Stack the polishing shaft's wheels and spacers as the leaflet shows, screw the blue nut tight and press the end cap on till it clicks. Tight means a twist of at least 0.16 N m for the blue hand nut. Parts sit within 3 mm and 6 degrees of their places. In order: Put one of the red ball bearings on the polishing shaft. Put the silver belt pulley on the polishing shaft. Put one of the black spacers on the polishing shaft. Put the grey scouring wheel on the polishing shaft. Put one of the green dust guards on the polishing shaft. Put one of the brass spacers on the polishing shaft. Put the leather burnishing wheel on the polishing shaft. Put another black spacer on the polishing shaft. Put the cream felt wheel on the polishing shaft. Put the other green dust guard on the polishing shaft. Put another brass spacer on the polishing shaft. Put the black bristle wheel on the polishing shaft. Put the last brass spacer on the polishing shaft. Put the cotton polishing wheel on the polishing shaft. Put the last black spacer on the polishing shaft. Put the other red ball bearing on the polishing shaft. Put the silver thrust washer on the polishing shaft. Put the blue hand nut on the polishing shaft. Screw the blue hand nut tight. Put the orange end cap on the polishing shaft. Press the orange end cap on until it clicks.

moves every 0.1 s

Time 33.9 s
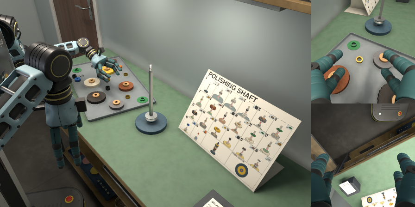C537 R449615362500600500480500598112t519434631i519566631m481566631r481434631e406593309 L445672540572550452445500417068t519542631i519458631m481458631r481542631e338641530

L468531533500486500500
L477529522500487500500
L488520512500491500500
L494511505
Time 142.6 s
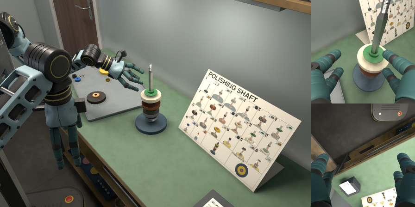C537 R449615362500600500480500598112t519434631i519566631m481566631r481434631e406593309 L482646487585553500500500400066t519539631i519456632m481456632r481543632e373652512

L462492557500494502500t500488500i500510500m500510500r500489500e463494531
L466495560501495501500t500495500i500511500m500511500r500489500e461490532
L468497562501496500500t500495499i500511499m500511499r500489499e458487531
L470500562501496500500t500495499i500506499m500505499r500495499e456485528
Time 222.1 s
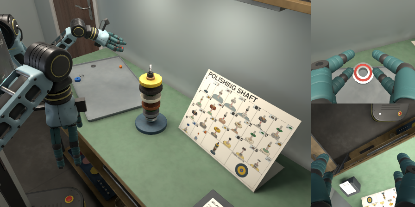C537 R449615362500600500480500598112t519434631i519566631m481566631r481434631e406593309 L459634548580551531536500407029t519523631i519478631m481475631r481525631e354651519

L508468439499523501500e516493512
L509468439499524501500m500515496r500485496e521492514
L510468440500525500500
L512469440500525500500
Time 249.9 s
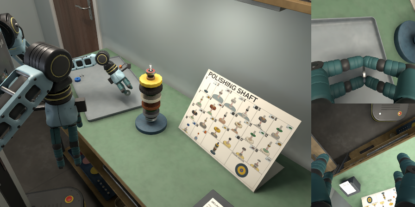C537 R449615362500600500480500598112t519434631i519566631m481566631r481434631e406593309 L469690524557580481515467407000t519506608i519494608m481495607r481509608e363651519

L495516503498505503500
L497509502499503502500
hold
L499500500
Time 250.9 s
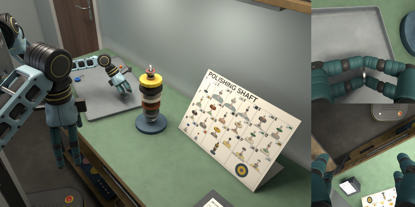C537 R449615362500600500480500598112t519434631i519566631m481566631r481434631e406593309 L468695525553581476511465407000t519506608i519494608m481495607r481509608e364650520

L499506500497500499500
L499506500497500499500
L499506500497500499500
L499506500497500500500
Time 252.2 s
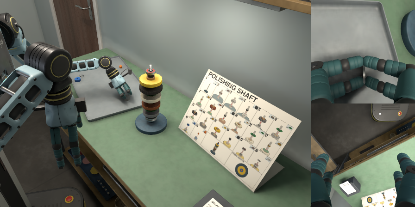C537 R449615362500600500480500598112t519434631i519566631m481566631r481434631e406593309 L468698524554579471511459409000t519507609i519493608m481493608r481510608e365650519

Lt500516503i500481503m500480504r500517503
L497499500t500517502i500482503m500482503
L496499500r500510502
L494499500m500493501
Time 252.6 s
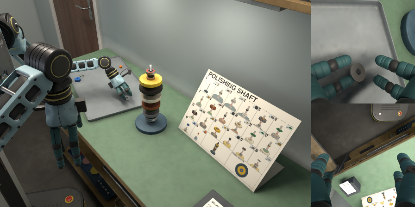C537 R449615362500600500480500598112t519434631i519566631m481566631r481434631e406593309 L467698524554579471511459409035t519526611i519475611m481477610r481525611e364650519

L493500500m500494501
L494500500
L494498500m500494502
L496491500501500500500
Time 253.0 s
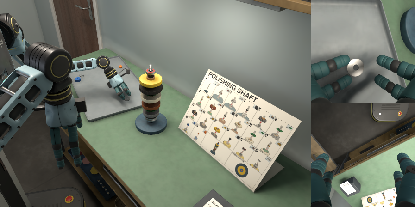C537 R449615362500600500480500598112t519434631i519566631m481566631r481434631e406593309 L465698524554579471511460409037t519527611i519473611m481474611r481527611e362651519

L498484501503500500500m500495502
L502482502507500500500m500498501
L504485502510500501500m500500499
L505488502513500501500m500501499e504496506
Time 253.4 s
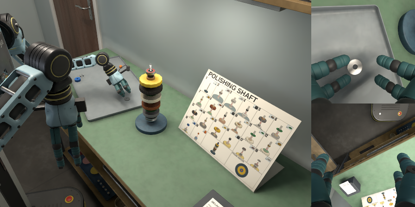C537 R449615362500600500480500598112t519434631i519566631m481566631r481434631e406593309 L466692525553582478512467406037t519527611i519473611m481473612r481527611e362650520

L505490502514500502500
L505490503514500502500
L505491503514500502500
L505490503514500501500
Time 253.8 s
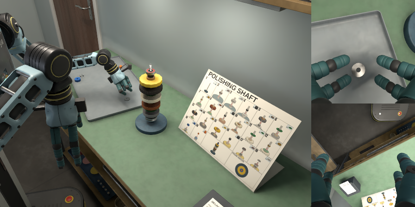C537 R449615362500600500480500598112t519434631i519566631m481566631r481434631e406593309 L468689526551586492512484402037t519527611i519473611m481473611r481527611e364649522

L505491503514500501500
L504491502513500501500
L504493502511500501500
L502495501
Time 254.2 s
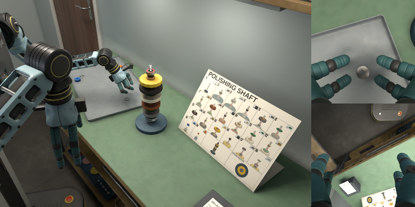C537 R449615362500600500480500598112t519434631i519566631m481566631r481434631e406593309 L470687527550586505512499401037t519527611i519473611m481473611r481527611e366648522

hold
hold
hold
L498511500500500500500
L497523499
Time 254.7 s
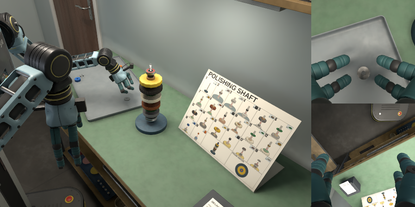C537 R449615362500600500480500598112t519434631i519566631m481566631r481434631e406593309 L470687527550586506512500401037t519527611i519473611m481473611r481527611e366648522

L497531499
L498531499
L498526500
L499521500
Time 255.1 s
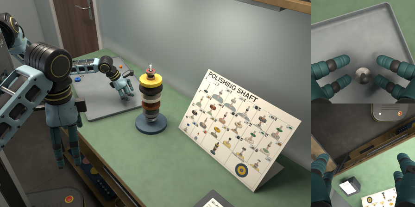C537 R449615362500600500480500598112t519434631i519566631m481566631r481434631e406593309 L470697527550587506512500401037t519527611i519473611m481473611r481527611e366650519

L499513500
L499506500
hold
hold
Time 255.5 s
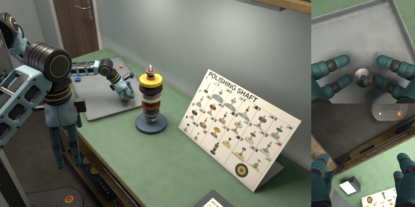C537 R449615362500600500480500598112t519434631i519566631m481566631r481434631e406593309 L470700527550587506512500401037t519527611i519473611m481474611r481526611e366650519

L499504500t500496498i500503498m500504499r500496499
Lt500490498i500510498m500510499r500490499
Lm500511499r500490499
Li500506499m500508499r500492499
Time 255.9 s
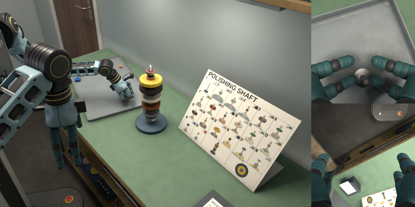C537 R449615362500600500480500598112t519434631i519566631m481566631r481434631e406593309 L470700527550587506512500401021t519518609i519481610m481482609r481519609e366650519

L499502501t500495500i500506500m500505500r500495500
Lt500499500i500501499m500501500r500499500
Lt500499499i500503498m500503498r500497498
Lt500499498i500503497m500504497r500496497
Lt500498498i500504497m500505497r500494497
Lt500498499i500503499
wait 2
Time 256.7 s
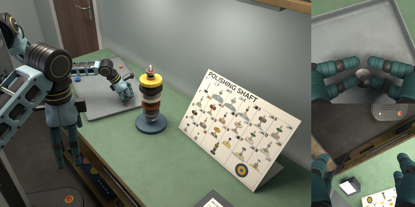C537 R449615362500600500480500598112t519434631i519566631m481566631r481434631e406593309 L470700527550587506512500401010t519513607i519488607m481483609r481518609e366650519

L498498500
L498495500
L499491501
L499489501r500495498
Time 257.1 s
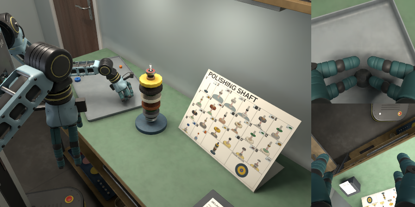C537 R449615362500600500480500598112t519434631i519566631m481566631r481434631e406593309 L469699527550587506512500401009t519513607i519488607m481483609r481517609e365650519

L499487500
L499488500
hold
hold
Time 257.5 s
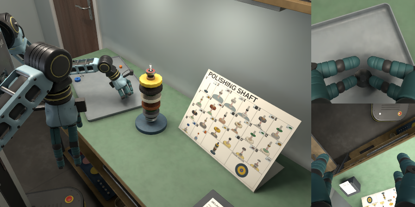C537 R449615362500600500480500598112t519434631i519566631m481566631r481434631e406593309 L469695527550587506512500401009t519513607i519488607m481483609r481517609e365650520

hold
L499499500
hold
L499498500
L499492499500502500500
L499484498500504500500e500495508
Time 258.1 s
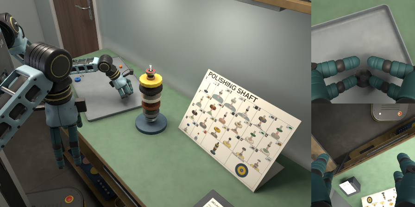C537 R449615362500600500480500598112t519434631i519566631m481566631r481434631e406593309 L469694527550587506511500401009t519513607i519488607m481483609r481517609e365650520

L499473495500507499500
L500464492500508499500
L502458488500508499500
L504455485500507499500m500505498
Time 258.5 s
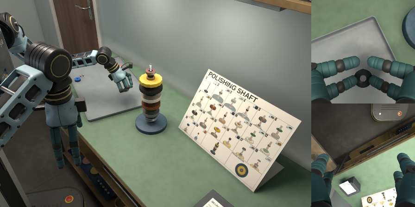C537 R449615362500600500480500598112t519434631i519566631m481566631r481434631e406593309 L470682524551586502503500400009t519513607i519488607m481483609r481517609e366648523

L507455481500506499500
L508456478500505498500
L510458476499504498500
L510459474499503498500
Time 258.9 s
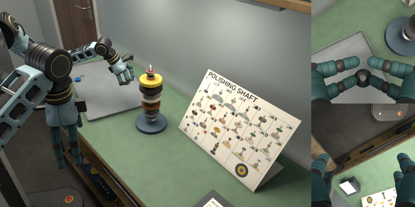C537 R449615362500600500480500598112t519434631i519566631m481566631r481434631e406593309 L473668516553585499497500400009t519513607i519488607m481483609r481517609e371646524

L511460473
L511460472500502499500
L511462471e530491494
L511462470
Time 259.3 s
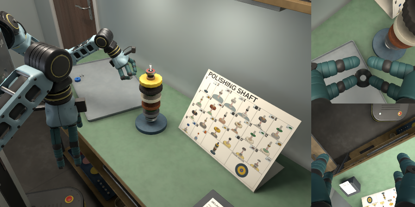C537 R449615362500600500480500598112t519434631i519566631m481566631r481434631e406593309 L477654506554584498495500400009t519513607i519488607m481483609r481517609e380644521

L511462470
L512462470499500499500
L512463470
L513463470500499499500
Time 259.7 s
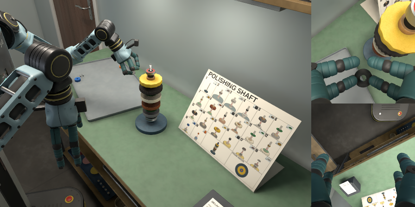C537 R449615362500600500480500598112t519434631i519566631m481566631r481434631e406593309 L482642496554584497495500400009t519513607i519488607m481483609r481517609e391640517

L513464470500498500500
L515464470500497501500
L517464471500496501500
L519466472500495501500
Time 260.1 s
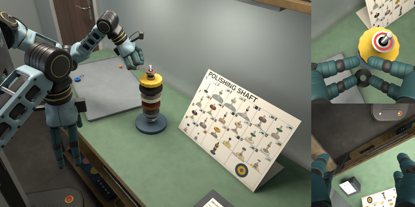C537 R449615362500600500480500598112t519434631i519566631m481566631r481434631e406593309 L487630486553585500499500400009t519513607i519488607m481483609r481517609e403634510

L521469475500494501500
L522473478500493502500
L520480484499493502500
L516486490499493502500
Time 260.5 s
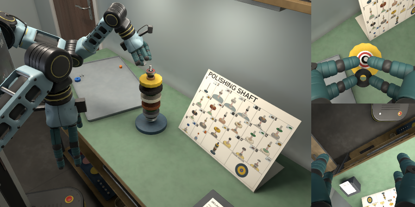C537 R450615362500600500480500598112t519434631i519566631m481566631r481434631e406593309 L495621478550586504507500400009t519513607i519488607m481483609r481517609e413624502

L509493496
L504496499
L500499501
hold
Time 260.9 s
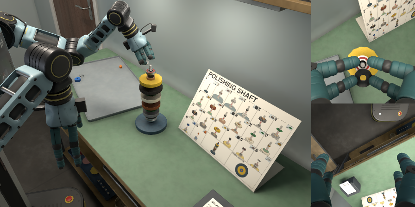C537 R449615362500600500480500598112t519434631i519566631m481566631r481434631e406593309 L497620478550587505510500401009t519513607i519488607m481483609r481517609e416620500

hold
hold
hold
L503500502
L507500502
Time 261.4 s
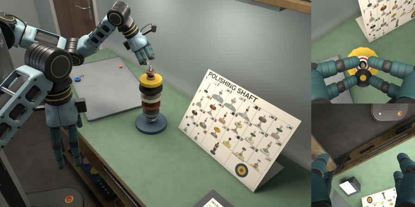C537 R449615362500600500480500598112t519434631i519566631m481566631r481434631e406593309 L498620478550587505510500400009t519513607i519488607m481483609r481517609e415621500

L510500502
L511500502
L510500502
L507501502
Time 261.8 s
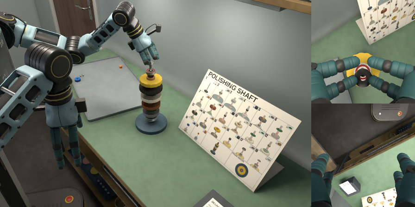C537 R450615362500600500480500598112t519434631i519566631m481566631r481434631e406593309 L502621478549587505510500401009t519513607i519488607m481483609r481517609e417618499

hold
hold
L499500501
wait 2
L498501501
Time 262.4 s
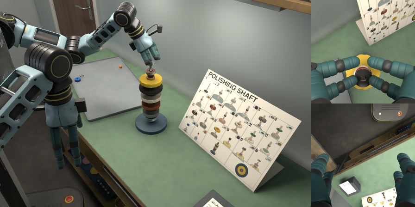C537 R449615362500600500480500598112t519434631i519566631m481566631r481434631e406593309 L503621478550587505510500400009t519513607i519488607m481483609r481517609e417618499

L498502501
L498503501
L499503501
L499503501
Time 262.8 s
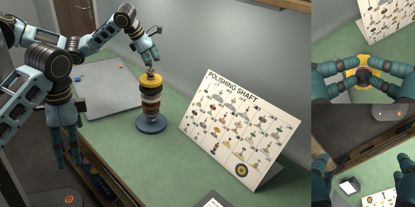C537 R449615362500600500480500598112t519434631i519566631m481566631r481434631e406593309 L503622479550587505510500400009t519513607i519488607m481483609r481517609e417619499

L499503501
hold
hold
hold
L499502500
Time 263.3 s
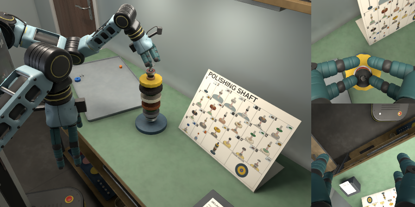C537 R449615362500600500480500598112t519434631i519566631m481566631r481434631e406593309 L503623479550587505510500400009t519513607i519488607m481483609r481517609e416619499

L499505500
L499508501
L499508501e498503504
L499509501
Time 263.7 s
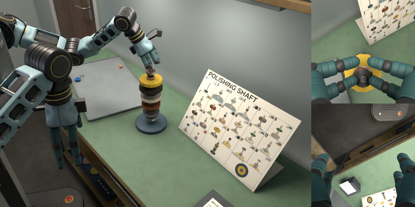C537 R449615362500600500480500598112t519434631i519566631m481566631r481434631e406593309 L503626478550587505510500400009t519513607i519488607m481483609r481517609e416620499

L499509501
L499508501
L499507501
hold
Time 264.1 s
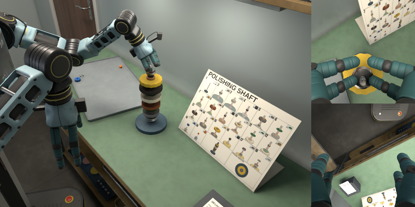C537 R449615362500600500480500598112t519434631i519566631m481566631r481434631e406593309 L503628478550587505510500400009t519513607i519488607m481483609r481517609e415621500

hold
hold
hold
Lt500502503i500498503m500503500r500497500
Lt500512515i500488515m500493512r500507512
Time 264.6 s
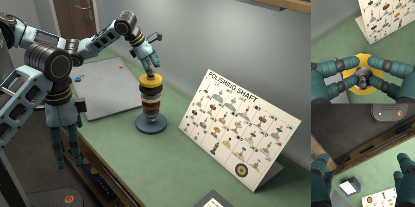C537 R449615362500600500480500598112t519434631i519566631m481566631r481434631e406593309 L503629478550587505510500400012t519514609i519487609m481483610r481517610e415622500

Lt500529523i500468524m500473522r500527522
L498500501t500545520i500456521m500458521r500541521
Lt500539509i500460511m500458513r500541512
hold
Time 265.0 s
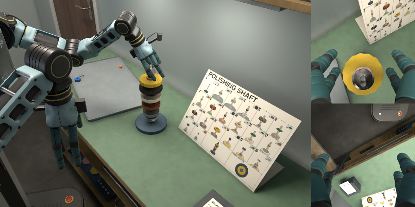C537 R450615362500600500480500598112t519434631i519566631m481566631r481434631e406593309 L503629478550587505510500400101t519561632i519443632m481444632r481556632e415622500

Lt500509498m500488499r500512499
Li500493499m500492499r500508499
Li500496499
L494498500t500488500i500511499m500511499r500489499
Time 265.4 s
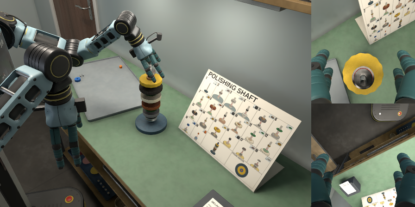C537 R449615362500600500480500598112t519434631i519566631m481566631r481434631e406593309 L502629478550587505510500400112t519565631i519435631m481435631r481566631e415622500

L485495500i500511500m500512500r500488500
L475491500500502499500t500488500i500511500m500511500r500489500
L466489502500506498500t500489500i500510500m500510500r500490500
L460490509500510496500t500488500i500511500m500511500r500489500
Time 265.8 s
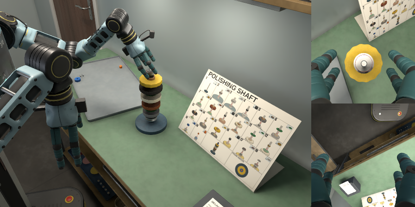C537 R450615362500600500480500598112t519434631i519566631m481566631r481434631e406593309 L496626478551586504508500400087t519550631i519447632m481448632r481552632e412625502

L455495520500513494500t500489500i500510500m500511500r500489500
L453501533500513493500t500489500i500510500m500510500r500490500
L453507544500511494500t500490500i500511500m500510500r500489500e455527540
L454511551500507495500t500495500i500511500m500510500r500490500
